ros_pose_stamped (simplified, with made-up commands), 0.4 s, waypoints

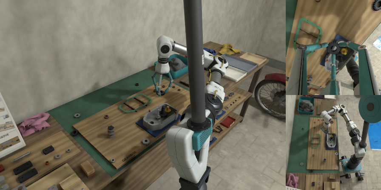R 426 -338 141, -1 0 -100, -99 16 1, 43, tips 0 -27 198, 24 15 199, -24 15 199. Base. Camera -138 632 872, 48 -67 -56, -80 -60 3
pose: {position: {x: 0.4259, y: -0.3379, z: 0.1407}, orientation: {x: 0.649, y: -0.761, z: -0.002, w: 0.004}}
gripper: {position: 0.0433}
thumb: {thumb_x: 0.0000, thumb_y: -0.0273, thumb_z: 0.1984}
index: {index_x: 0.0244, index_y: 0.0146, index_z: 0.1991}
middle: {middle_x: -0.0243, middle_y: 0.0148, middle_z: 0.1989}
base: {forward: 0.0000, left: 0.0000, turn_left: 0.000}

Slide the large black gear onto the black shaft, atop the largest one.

pose: {position: {x: 0.3572, y: -0.2674, z: 0.1391}, orientation: {x: 0.649, y: -0.761, z: -0.005, w: 0.004}}
gripper: {position: 0.0284}
thumb: {thumb_x: 0.0000, thumb_y: -0.0096, thumb_z: 0.1938}
index: {index_x: -0.0008, index_y: -0.0009, index_z: 0.1903}
middle: {middle_x: -0.0004, middle_y: 0.0005, middle_z: 0.1907}
base: {forward: 0.0000, left: -0.0001, turn_left: 0.000}
